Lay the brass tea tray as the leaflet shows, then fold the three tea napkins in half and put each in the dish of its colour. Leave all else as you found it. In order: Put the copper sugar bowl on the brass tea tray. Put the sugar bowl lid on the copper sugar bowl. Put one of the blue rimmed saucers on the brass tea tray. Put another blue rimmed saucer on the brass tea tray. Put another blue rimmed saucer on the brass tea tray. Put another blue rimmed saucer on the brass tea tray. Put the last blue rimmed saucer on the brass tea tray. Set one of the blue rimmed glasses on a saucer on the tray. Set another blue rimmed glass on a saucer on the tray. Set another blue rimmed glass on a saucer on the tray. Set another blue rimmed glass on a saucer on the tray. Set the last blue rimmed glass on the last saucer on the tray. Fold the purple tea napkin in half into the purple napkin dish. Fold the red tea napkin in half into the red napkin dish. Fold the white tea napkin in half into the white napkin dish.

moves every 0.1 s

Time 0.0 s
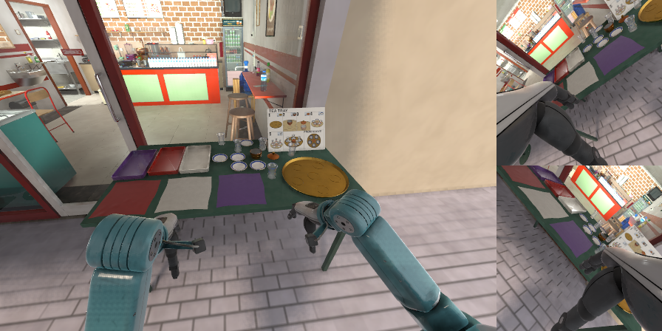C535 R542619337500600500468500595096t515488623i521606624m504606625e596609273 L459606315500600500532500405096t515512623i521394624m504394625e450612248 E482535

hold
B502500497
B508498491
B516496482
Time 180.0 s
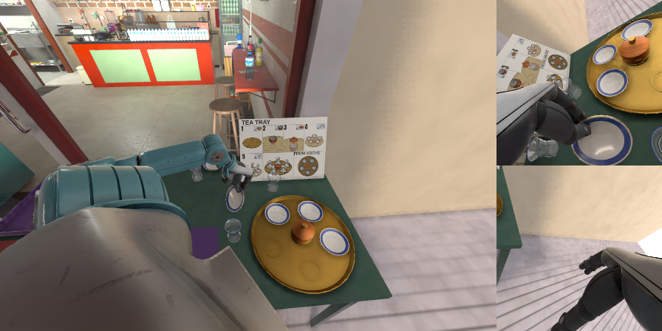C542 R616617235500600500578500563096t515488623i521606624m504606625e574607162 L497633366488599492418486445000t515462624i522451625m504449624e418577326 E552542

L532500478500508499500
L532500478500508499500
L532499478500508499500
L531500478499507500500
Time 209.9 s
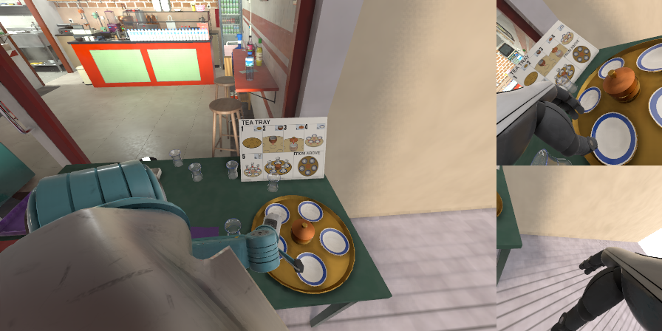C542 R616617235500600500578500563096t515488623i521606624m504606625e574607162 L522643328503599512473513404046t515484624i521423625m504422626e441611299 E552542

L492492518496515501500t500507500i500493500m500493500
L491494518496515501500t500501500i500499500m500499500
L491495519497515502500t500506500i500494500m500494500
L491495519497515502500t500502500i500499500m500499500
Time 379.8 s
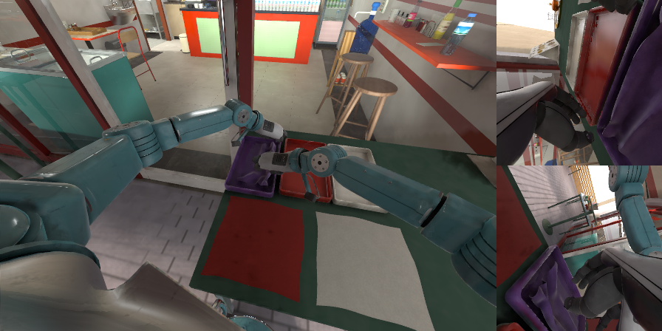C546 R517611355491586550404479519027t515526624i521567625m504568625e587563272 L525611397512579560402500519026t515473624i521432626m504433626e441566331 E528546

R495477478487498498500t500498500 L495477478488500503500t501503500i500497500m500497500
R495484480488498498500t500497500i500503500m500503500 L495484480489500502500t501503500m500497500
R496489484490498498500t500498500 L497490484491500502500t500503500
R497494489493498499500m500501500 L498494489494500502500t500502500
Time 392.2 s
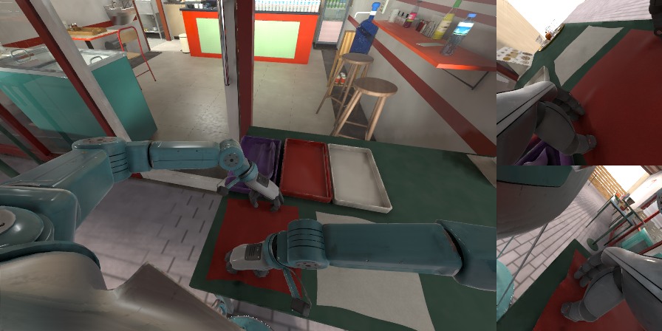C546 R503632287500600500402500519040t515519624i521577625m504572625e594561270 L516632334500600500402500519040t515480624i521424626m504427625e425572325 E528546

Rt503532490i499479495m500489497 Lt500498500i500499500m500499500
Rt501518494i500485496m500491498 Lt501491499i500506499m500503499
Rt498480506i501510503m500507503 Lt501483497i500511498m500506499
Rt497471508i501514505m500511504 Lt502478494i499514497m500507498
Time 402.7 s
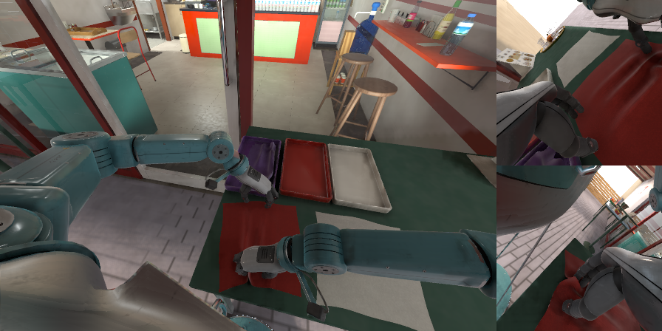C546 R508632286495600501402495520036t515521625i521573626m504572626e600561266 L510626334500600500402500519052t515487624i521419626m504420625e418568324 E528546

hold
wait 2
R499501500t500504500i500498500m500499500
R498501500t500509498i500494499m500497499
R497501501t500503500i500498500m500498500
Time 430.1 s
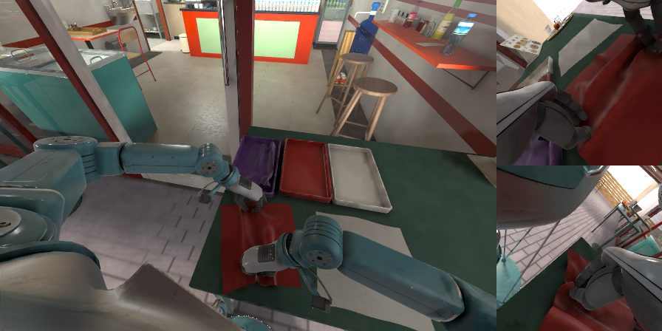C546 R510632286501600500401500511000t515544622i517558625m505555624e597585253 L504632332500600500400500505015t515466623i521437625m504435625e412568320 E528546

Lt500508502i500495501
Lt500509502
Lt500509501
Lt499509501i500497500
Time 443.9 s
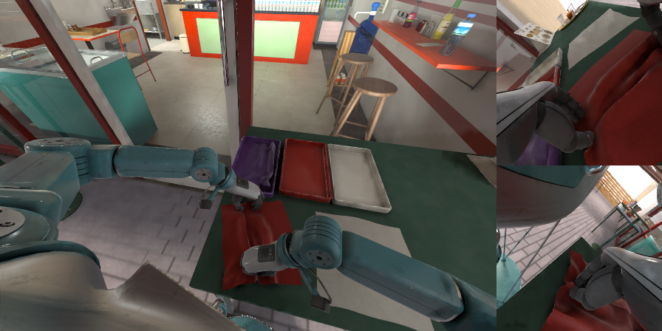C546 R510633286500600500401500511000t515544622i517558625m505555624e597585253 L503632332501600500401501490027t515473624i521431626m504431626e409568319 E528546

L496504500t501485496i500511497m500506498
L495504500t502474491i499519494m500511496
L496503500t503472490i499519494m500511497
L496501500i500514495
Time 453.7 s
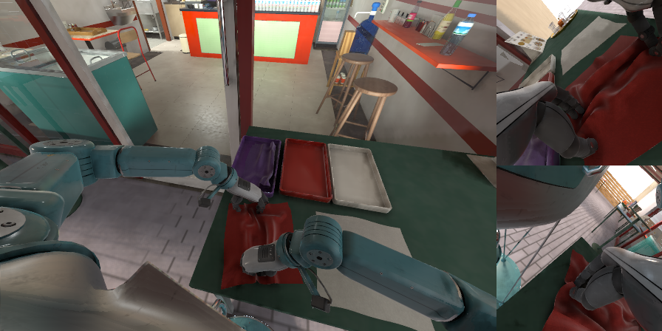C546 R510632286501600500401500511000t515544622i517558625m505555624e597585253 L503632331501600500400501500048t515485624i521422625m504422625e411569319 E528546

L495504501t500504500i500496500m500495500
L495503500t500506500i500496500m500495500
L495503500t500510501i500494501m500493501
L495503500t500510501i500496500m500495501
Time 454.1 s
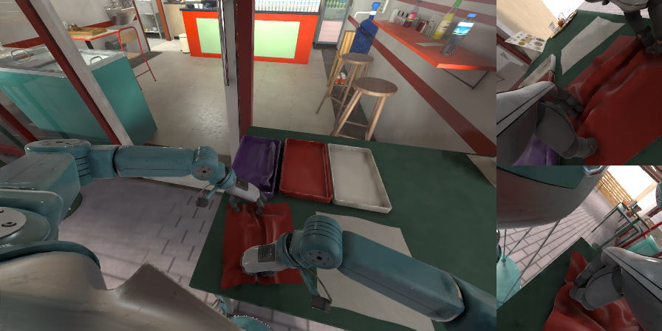C546 R510632286500600500401500511000t515544622i517558625m505555624e597585253 L502632331501600500400501500053t515485624i521417625m504417625e409568318 E528546

L495503500t500514501i500493500m500492501
L496504500t500513500i500493500m500492500
Lt500513499i500497500
Lt500511499i500501500m500495500
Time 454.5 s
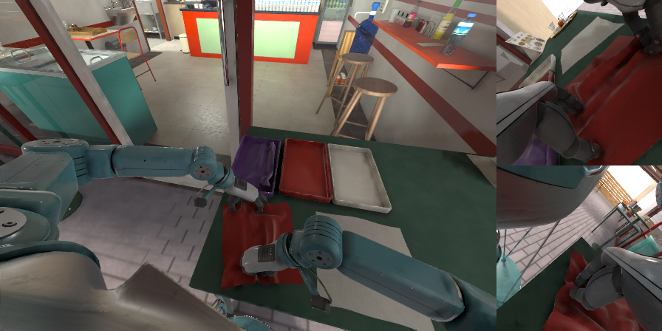C546 R510632286500600500401500511000t515544622i517558625m505555624e597585253 L501632331501600500400501500068t515493625i521410626m504410625e409568318 E528546

Lt500502500i500501500m500499500
Lt501487500i500505500m500504500
L498503500t501474499i500512500m500509500
Lt502463495i499520499m500513499
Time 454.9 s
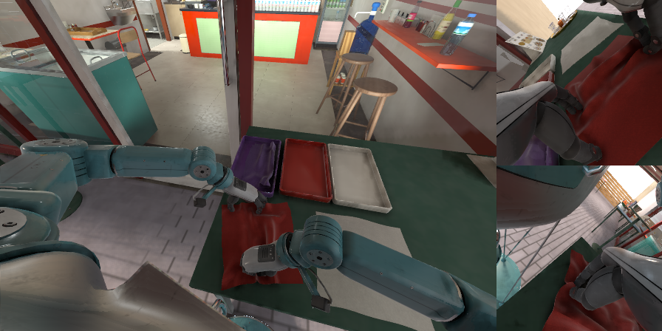C546 R510632286501600500401500511000t515544622i517558625m505555624e597585253 L501632331501600500400501500065t515493625i521414626m504411625e408568318 E528546

Lm500512499
Li500515498m500511499
Lt499519503i501495500m500498501
Lt498530504i501485500m500490501
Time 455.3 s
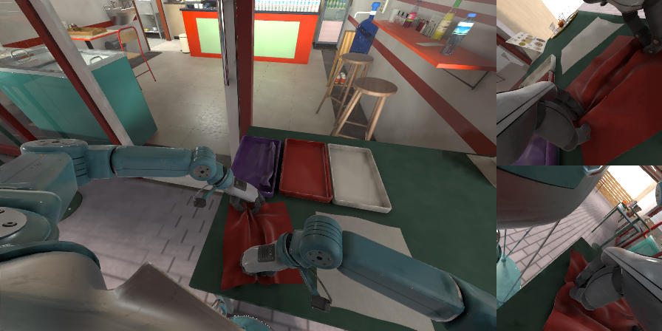C546 R510632286500600500401500511000t515544622i517558625m505555624e597585253 L501632331501600500400501500024t517465621i521427625m504425624e408568318 E528546

Lt499529503i501480500m500487501
Lt499520501i500482500
Lt500516500i500496500
Lt500514500i500503500m500497500
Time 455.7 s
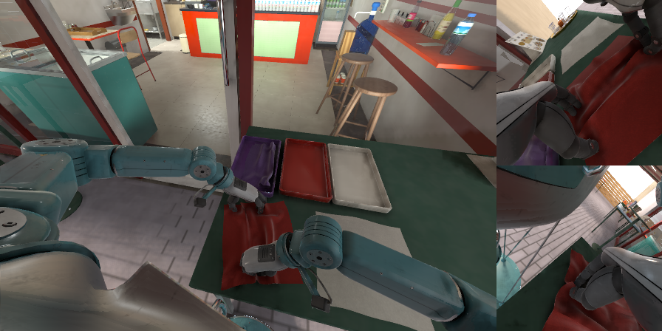C546 R510632286500600500401500511000t515544622i517558625m505555624e597585253 L501632331501600500400501500064t515489624i521407625m504413625e408568318 E528546

Lt500513499
Lt500510499i500503500m500498500
hold
Lt500503500m500498501
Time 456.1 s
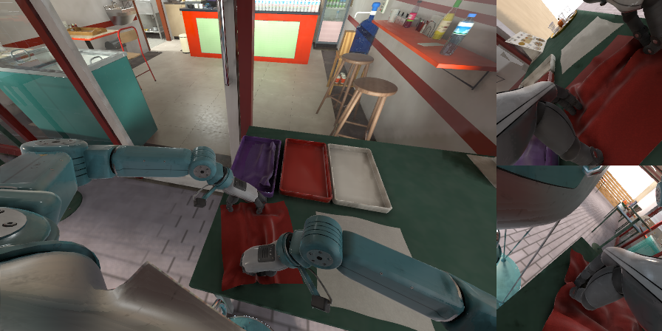C546 R510632286501600500401500511000t515544622i517558625m505555624e597585253 L501632331501600500400501500074t515501623i522411625m504412625e408568318 E528546

Lt500495501
L499502501t500493501i499502500
L499498501500498501500t500492500
L500493500500496501500t500493500
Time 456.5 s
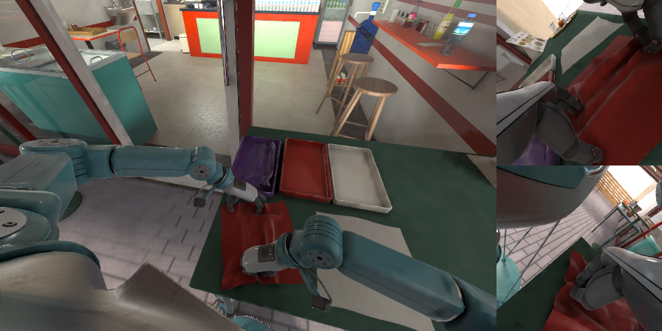C546 R510632286501600500401501511000t515544622i517558625m505555624e597585253 L501632331501600500400501499070t515496624i521413625m504411625e408567318 E528546

L505489500
L509488501t500497500i500503500m500502500
L511492501t500494500i501506500m500505500
L510497501
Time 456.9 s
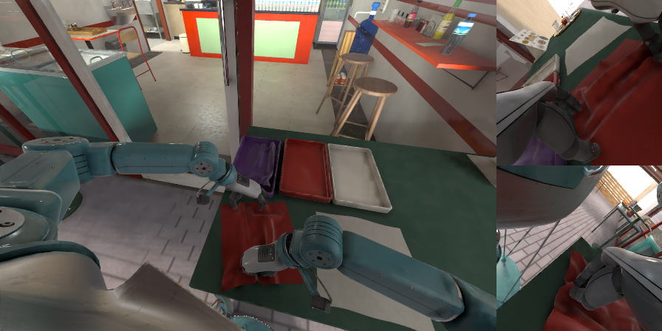C546 R510632286501600500401500511000t515544622i517558625m505555624e597585253 L503628331500600500400500497062t515491624i521415625m504412626e410567319 E528546

L508501501t500495500i500505500m500505500e507500504
L505503501m500505499
L502505500t500498500m500501499
L501507500t501489499i500507499m500503499
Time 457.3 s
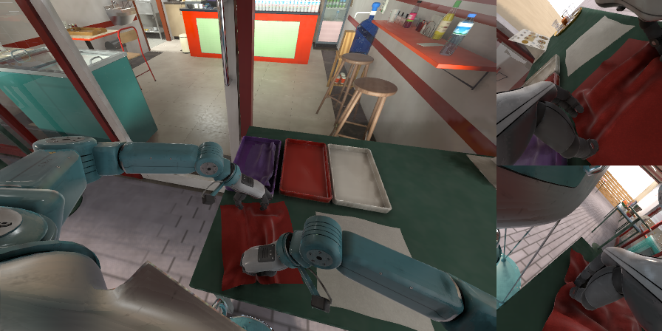C546 R510633286501600500401500511000t515544622i517558625m505555624e597585253 L506629331500600500400500497052t515487624i521420625m504418625e412568320 E528546

L500508500t500498500i500501500m500501500
L500508500t500491499i500506500m500504500
L500508500t499505501i500496501m500501501
L500507500t500502501i500499501m500502501
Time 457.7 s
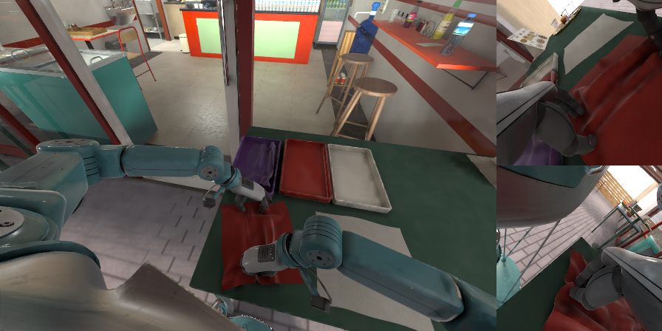C546 R510633286501600500401500511000t515544622i517558625m505555624e597585253 L506632331500600500400500497043t515480624i521424625m504420625e413570320 E528546

L499504500i500498500m500502500
L497504500t500499500i500501500m500502500
L496504500t500497500i500503500
L495504500t501488498i500509499m500504499
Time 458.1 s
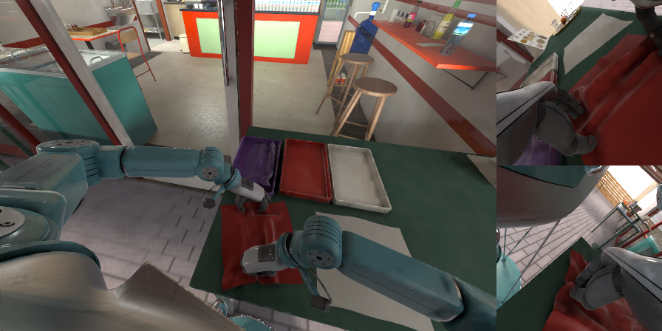C546 R510633286500600500401500511000t515544622i517558625m505555624e597585253 L506632331501600501400501497043t515481624i521423625m504422625e412570320 E528546

L495504500t502478495i500517497m500508499
L495504500t503469490i499524494m500511497
L494503500t502475491i499522494m500511498
L495502500t501484494i500515495m500510498
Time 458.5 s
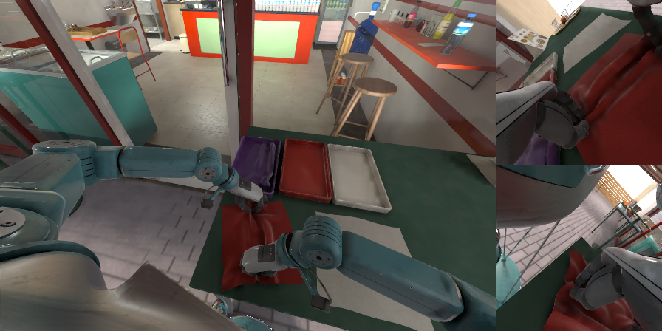C546 R510633286500600500401500511000t515544622i517558625m505555624e597585253 L504633331501600500400501497004t517455618i520442622m504431623e411569319 E528546

L496501500t500494499i500507499
L497501500t500496499i500507499m500504500
L497501500t499498500i500507499
L496501500t499499501
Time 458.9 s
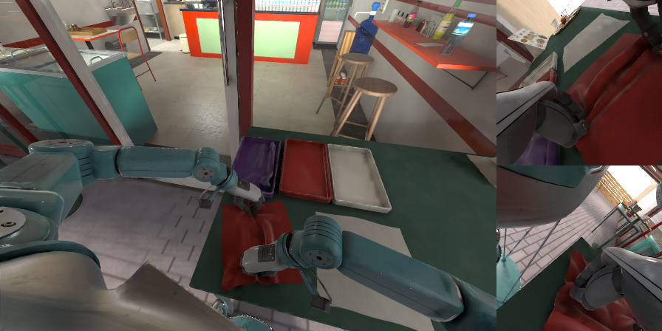C546 R510633286500600500401500511000t515544622i517558625m505555624e597585253 L503633331501600500400501497000t517455619i521441623m504438622e410569319 E528546

L496502500t499500501i500505499m500501501
L496502500t500498500i500507498
L496502500t501493498i499509497m500503500
L495502500t501490496i499511496m500504499
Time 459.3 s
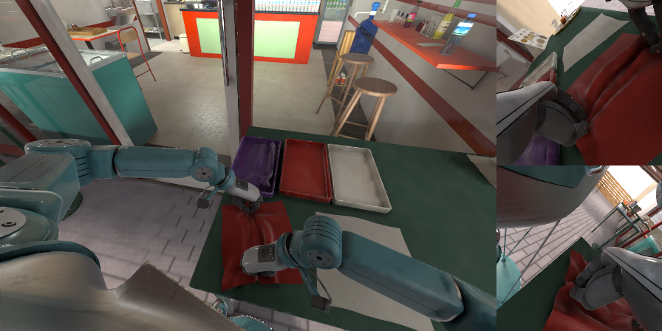C546 R510633286500600500401500511000t515544622i517558625m505555624e597585253 L502633331501600500400501497000t517456620i521442624m504439623e409568318 E528546

L495502500t502483492i499516494m500507498
Lt502482491i499518493
L496502500m500505499
L495503500t502481491i499519492m500504499
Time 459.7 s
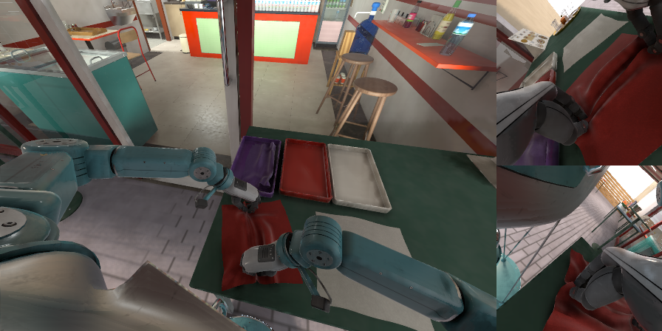C546 R510633286500600500401500511000t515544622i517558625m505555624e597585253 L501633331501600500400501497000t516455620i520442624m504445622e408568318 E528546

Li499520492
Lt503480490m500504498
Li498521492
L499503502i502521491m501505498
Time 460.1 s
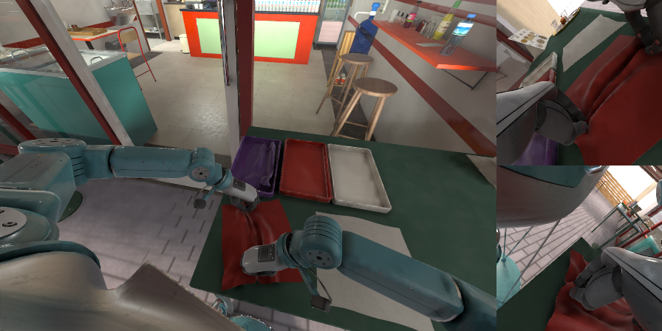C546 R510633286501600500401500511000t515544622i517558625m505555624e597585253 L500633331501600500400501497000t513455621i516442625m504445622e408567318 E528546

hold
Lt505478489i502522491
Li496520491m500505498
hold
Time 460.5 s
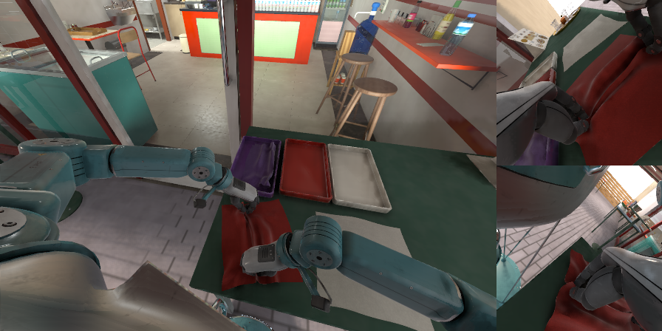C546 R510633286501600500401501511000t515544622i517558625m505555624e597585253 L500633331501600500400501497000t515455621i520443625m505447622e408567318 E528546

Li500521490
Lt505478489
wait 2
R500499501 L499501502
R500497501500499500500 L499499502
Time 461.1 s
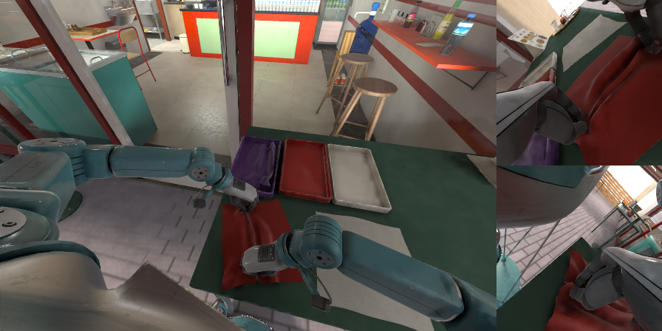C546 R510632286501600500401501511000t515544622i517558625m505555624e597585253 L500632331500600500400500497000t513455621i517443625m504446622e408567318 E528546

R500494500i503479491 L500495502500499500500
R499492499500498501500 L500492500500499500500
R500490499t503523488 L500489500
R500489500500498500500m500491496 L500488500500499501500
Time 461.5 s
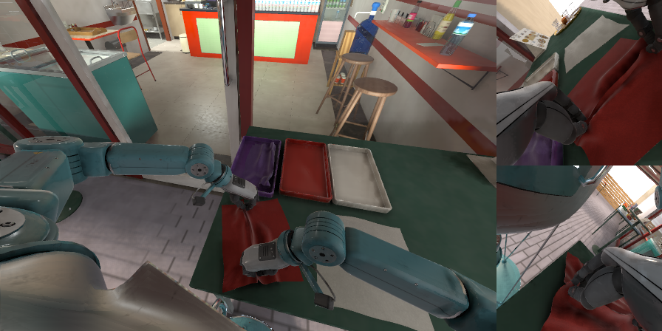C546 R510629286500600500400500508000t518544622i522558625m505555624e598584254 L500629331500600500400500496000t513455621i517443625m504446622e407566318 E528546

R500488501500497500500 L501487501500498500500
R499487501500496500500 L501486501500498500500
R499485501500496500500t501524488 L500484501
R499483502500496500500 L501483501500498500500
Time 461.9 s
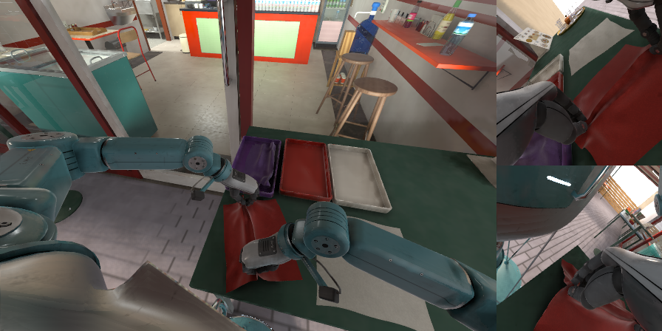C546 R510623286500600501400500503000t518544622i522558625m505554625e598581256 L500623331500600500400500494000t513455621i517443625m504446622e407564318 E528546

R499482502499496500500 L502482502
R499481502499496500500 L502481503
R499480502 L503481503
R499481502 L504481503
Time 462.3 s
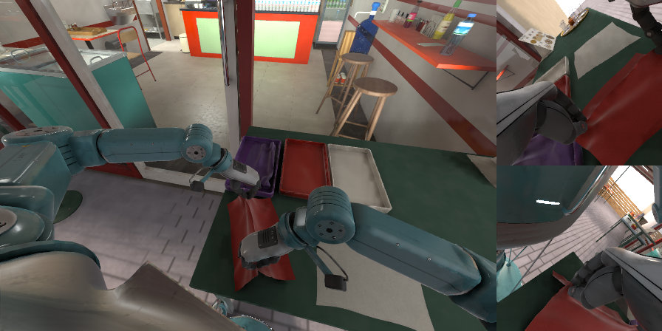C546 R509615287500600500400500499000t518544622i522558625m505554625e597577259 L501615332500600500400500492000t513455621i517443625m504446622e407562319 E528546

R499481502500501500500 L505481503500501500500
R498481502500502500500 L506481504500503500500
R498481502500502500500 L507481505500504500500
R498482502500502500500 L508482505500504500500
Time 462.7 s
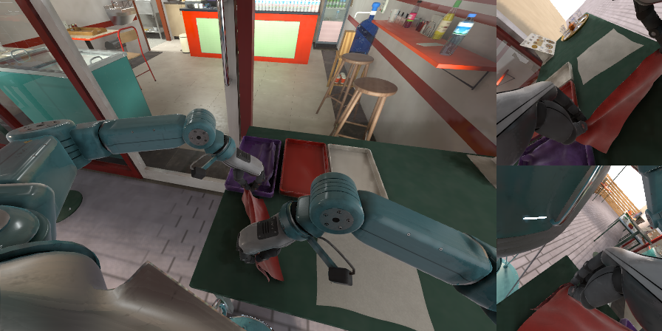C546 R509607288500600500400500501000t518544622i522558625m505554625e597574262 L504607334500600500400500496000t513455621i517443625m504446622e409560321 E528546

R498483502500503500500 L508483505500505500500
R498483503500504500500 L509483505500505500500
R498484504500504500500 L510484505500505500500
R499486505500504500500 L510486505500505500500
